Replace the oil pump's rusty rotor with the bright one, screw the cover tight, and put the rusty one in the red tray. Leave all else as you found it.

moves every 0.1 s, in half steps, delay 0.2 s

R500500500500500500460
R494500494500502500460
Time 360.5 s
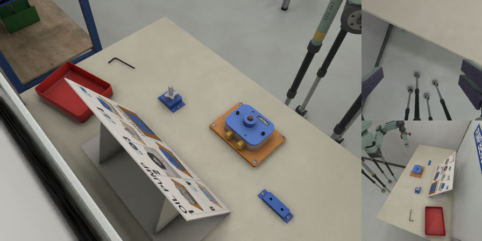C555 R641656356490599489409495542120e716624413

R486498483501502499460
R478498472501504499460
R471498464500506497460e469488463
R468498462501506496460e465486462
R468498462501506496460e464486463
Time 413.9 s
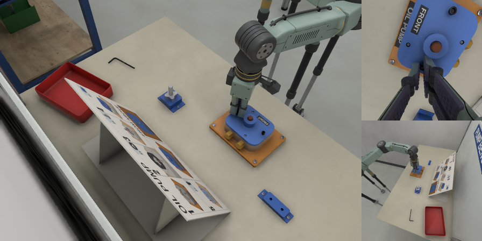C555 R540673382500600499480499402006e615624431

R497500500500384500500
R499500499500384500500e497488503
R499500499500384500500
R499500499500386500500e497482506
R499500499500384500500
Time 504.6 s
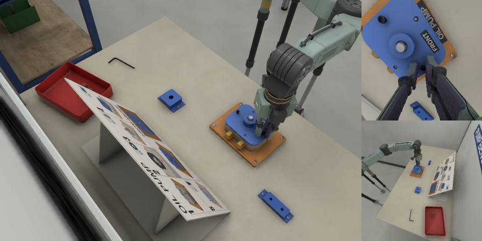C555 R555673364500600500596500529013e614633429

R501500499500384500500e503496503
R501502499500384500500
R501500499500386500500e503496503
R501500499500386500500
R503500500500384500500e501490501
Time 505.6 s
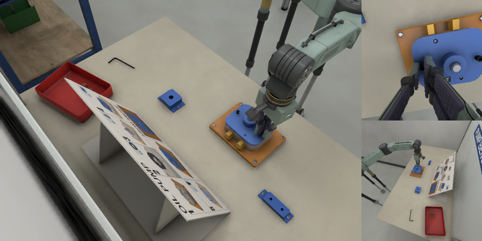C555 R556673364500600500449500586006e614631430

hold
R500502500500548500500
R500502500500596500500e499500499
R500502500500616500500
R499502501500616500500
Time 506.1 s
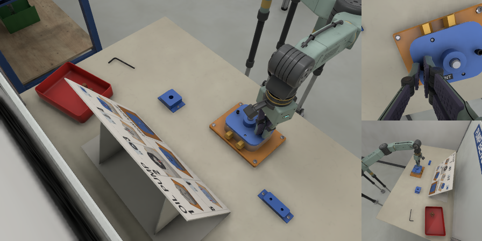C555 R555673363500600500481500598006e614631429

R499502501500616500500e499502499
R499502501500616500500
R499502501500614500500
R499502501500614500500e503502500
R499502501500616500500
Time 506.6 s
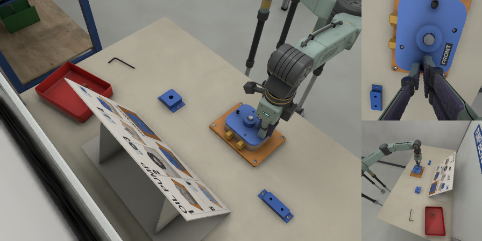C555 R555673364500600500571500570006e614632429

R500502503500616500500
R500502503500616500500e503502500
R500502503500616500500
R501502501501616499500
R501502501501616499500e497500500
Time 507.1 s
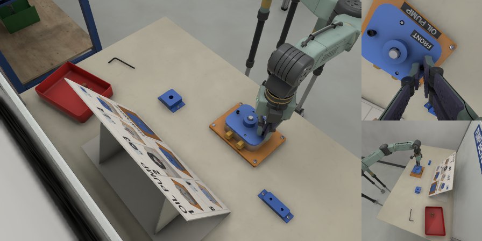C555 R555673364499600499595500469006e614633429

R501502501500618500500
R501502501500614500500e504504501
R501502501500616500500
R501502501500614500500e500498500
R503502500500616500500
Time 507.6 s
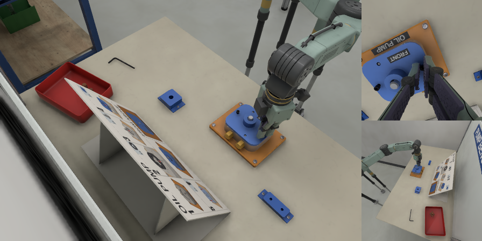C555 R555673364500600500516500401006e614634429

R503502500500614500500
R503502500500616500500e503500500
R501502499500616500500
R501502499500614500500
R501502499500606500507e500500500
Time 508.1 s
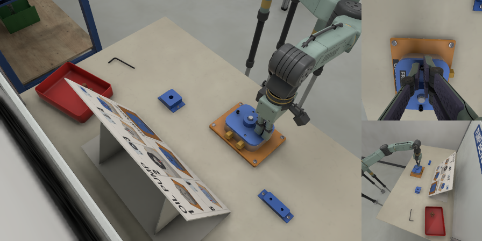C555 R556673364499600500420500441006e615634429

R500502500500568500500
R500502500500524500500
hold
hold
R500498500
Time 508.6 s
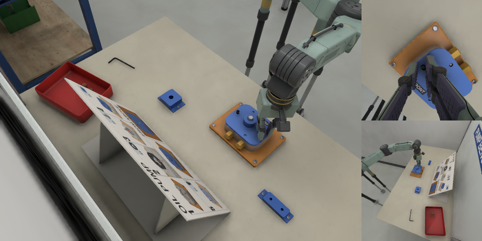C555 R556674364500600500400500499013e615635429

hold
hold
R500500500500452500500
R500500503500402500500e503498500
R499500501501386499500
R499498501501384499500
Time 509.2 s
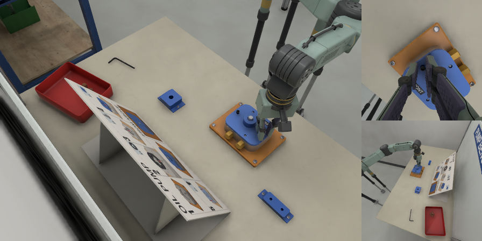C555 R556673364500600500403500474013e615635429

R499500501500386500500e501498501
R499500501500384500500
R500500500500384500500e501494501
R497500500500382500500
R499500499500382500500
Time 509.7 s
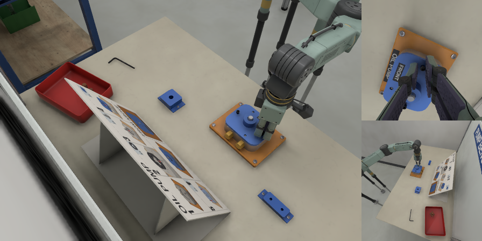C555 R556673364500600500478500402013e615634429

R497500500500384500500e501496501
R500500500500384500500
R500500500500384500500
R499500499500384500500e497496500
R499500499500386500500
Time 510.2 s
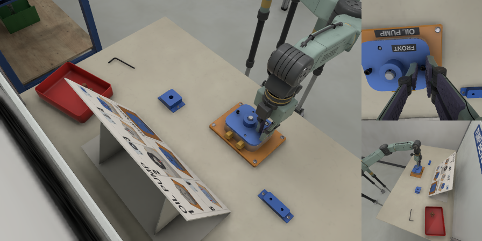C555 R555673364500600500577500436013e615634429

R500500497500384500500e499496501
R500500497501384501500
R500500497500382500500e499496501
R501500499500384500500
R501500499500384500500e503496503
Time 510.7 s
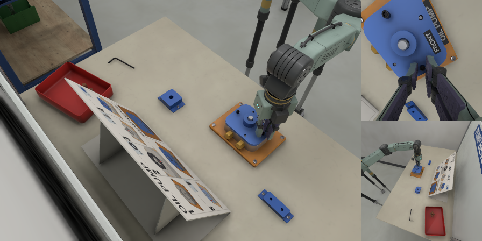C555 R555673364500600500592500538013e614633429

R501500499500384500500
R503500500500382500500e501494501
R501500501500384500500
R503500500500384500500
R500500500500392500487e501494501
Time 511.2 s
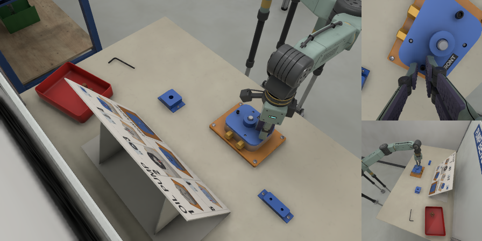C555 R555673364500600500509500600013e614632429

R500500500500434500500
R500500500500476500500
hold
hold
hold
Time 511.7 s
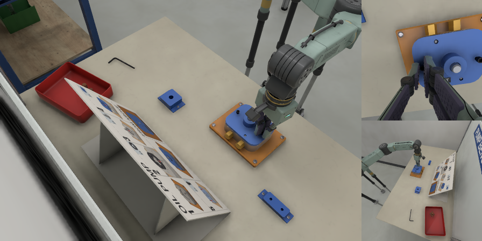C555 R556673364500600500448500586006e614631429

hold
hold
hold
hold
R500500500500546500500
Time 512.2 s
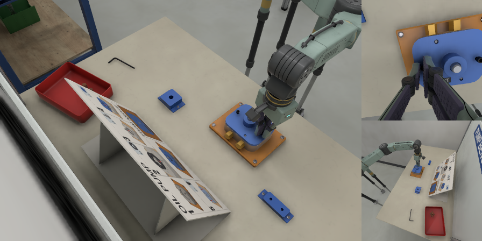C555 R556673363500600500449500586005e614631429

R500500500500594500500
R500500500500610500500e500502500
R499500501500612500500
R499500501500612500500e500500500
R499500501500612500500
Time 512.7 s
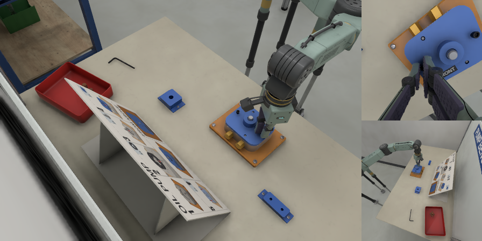C555 R555673363500600500512500599004e614632429

R499502501500612500500e500502500
R499502501500612500500
R500502503500614500500
R500500503500612500500e503500500
R501500501500614500500
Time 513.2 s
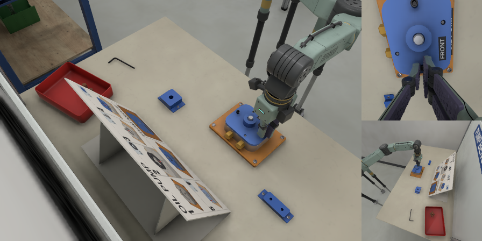C555 R555673364500600500592500538004e614633429

R501502501500614500500
R501502501500612500500e503500500
R501502501500610500500
R501502501500610500500
R501500501500614500500e499500499
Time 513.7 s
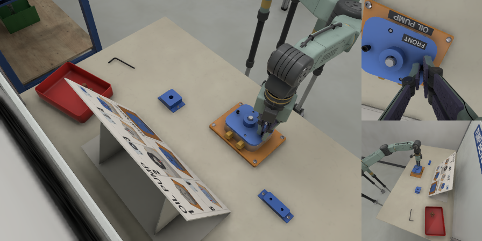C555 R555673364500600500578500438004e614634429

R501500501500616500500
R503502500500612500500
R503502500500614500500e503500500
R503502500500612500500
R501502499500614500500
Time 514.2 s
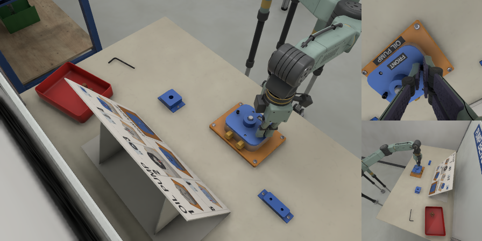C555 R555673364500600500493500400004e615635429

R501500499500606500500e496498499
R500500500500570500500
R500500500500532500500
R500500500500514500500
R500500500500510500500
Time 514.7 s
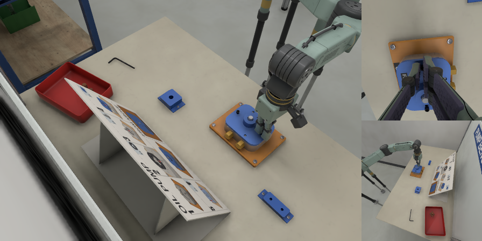C555 R556673364500600500415500447004e615634429

R500500500500510500500
R500500500500510500500
R500500500500518500500
R500500500500526500500
R500500500500530500500
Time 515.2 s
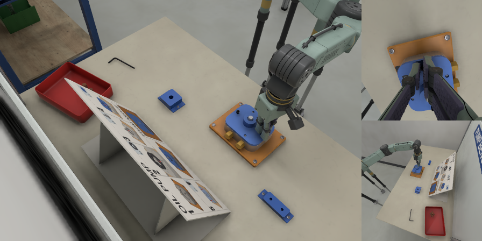C555 R556673364500600500410500457004e614635429

R500500500500532500500
R500500500500530500500
R500500500500530500500e501496501
R500500500500530500500
R500500500500530500500
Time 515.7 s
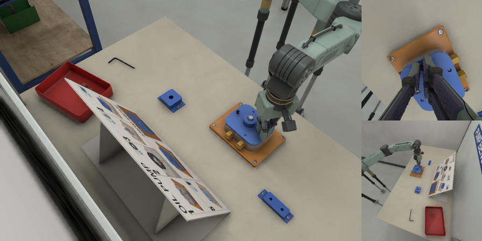C555 R556673364500600500401500484004e614635429

R500500500500530500500
R500500500500530500500
R500500500500530500500
R500500500500530500500
R500500500499530499500e500494500
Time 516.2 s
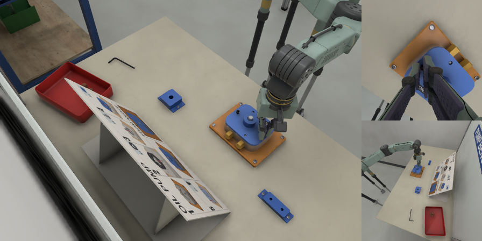C555 R556673364500600500401500510004e614635429

R500500500499530499500
R500500500500530500500
R500500500500528500500
R500500500500518500500
hold
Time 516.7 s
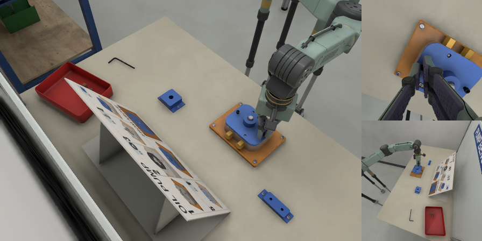C555 R556673364500600500408500540004e614635429

hold
R500500500500500500510
R500500500500500500507
hold
hold
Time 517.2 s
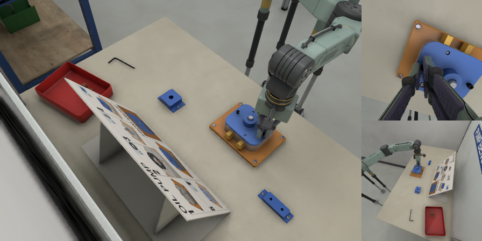C555 R556673364500600500411500545007e614635429

R500500500500494500500
R501500501500462500500e500494500
R501500501500426500500
R500500500500410500500
R499500501500410500500e499496499
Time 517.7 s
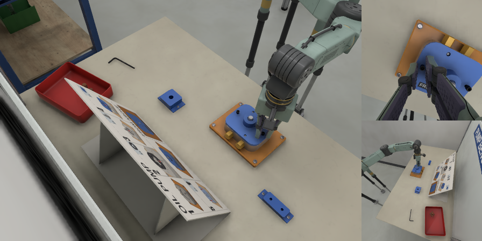C555 R556674364500600500404500526013e614635429

R499500501500408500500
R501500501500414500500
R501502501500448500500
hold
R499498501500498500500
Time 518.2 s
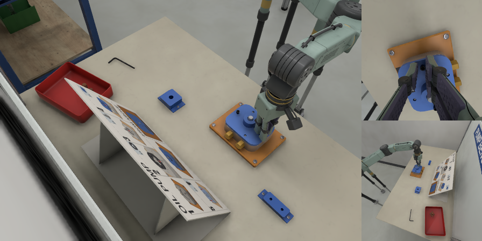C555 R556674364500600500414500448013e615635429

R499498501500500500487
hold
hold
R500500500
hold
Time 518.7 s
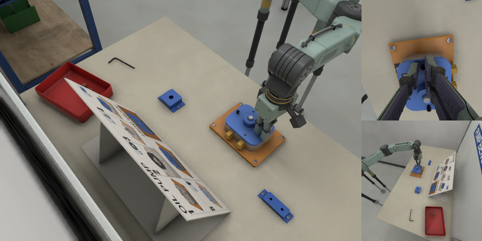C555 R556673364500600500416500445006e614635429

hold
hold
hold
R500500500500514500500
R500500500500526500500e500494500
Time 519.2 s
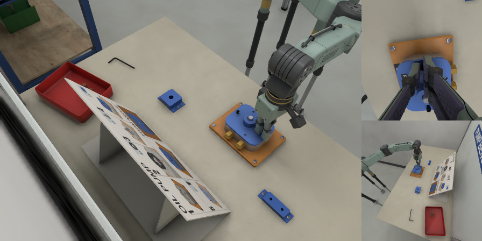C555 R556673364500600500416500445005e615635429

R500500500500530500500
R500500500500530500500
R500500500501530499500
R500500500500500500500
hold
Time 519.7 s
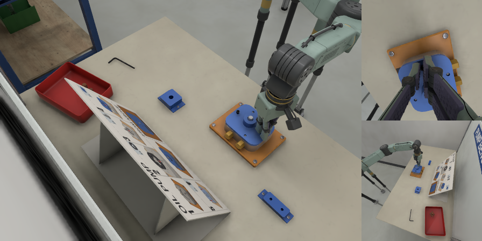C555 R556673364500600500406500467004e614635429

hold
hold
hold
R500500500500500500510
R500500500500500500507
hold
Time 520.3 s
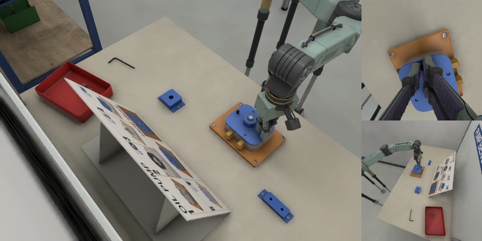C555 R556673364500600500407500464004e615635429

hold
hold
R500494500
R500484500
R499470501500498500500e494474503
R499460501500492500500e490456504
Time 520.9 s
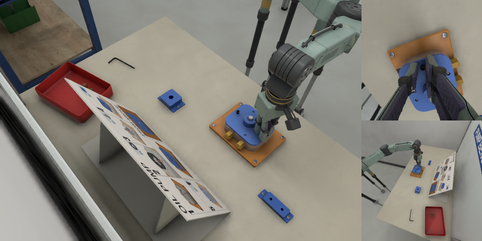C555 R556673364500600500407500464013e615635429

R497454503500472500500e489456506
R493456507500446500500e487466504
R490458510500422500500e490474504
R489460514500406500500e490476504
R487460515500398500500e487472504
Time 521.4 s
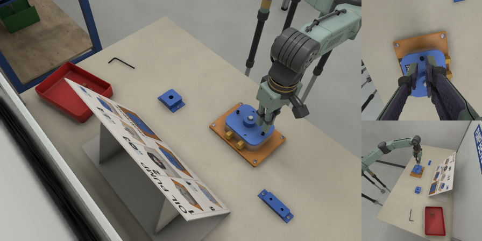C555 R555663365500600500417500445013e612626430

R486462517500398500500e489474506
R484462515500396500500e489476506
R486466514501396501500e489478506
R489474514501398501500e490478504
R487482515500396500500e494482506
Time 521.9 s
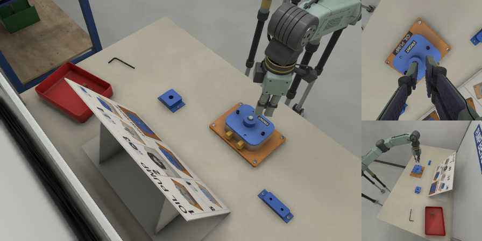C555 R551651369500600500506500400013e609618432

R486488514500396500500e496486504
R484496515500396500500e499488504
R486504517500396500500e503490503
R487510515500394500500e506494503
R486520514501394501500e506496503
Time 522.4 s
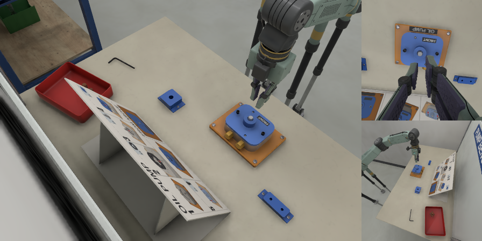C555 R547647373500600500586499448013e609614434

R486528514501396501500e507508499
R489532514500398500500e510512496
R489536514500396500500e510506499
R487538515500396500500e510502502
R484538515500396500500e507500501
